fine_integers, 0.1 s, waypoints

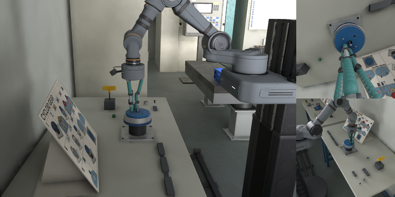R 539 -76 122, 0 0 -100, -49 87 0, 12. Base. Camera 559 1097 532, -7 -95 -30, -100 7 2
53905,-7560,12188,7977,-30364,26,1234,0,0,0

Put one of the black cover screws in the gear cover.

53908,-7537,12172,8378,-30258,23,1277,-4,65,0
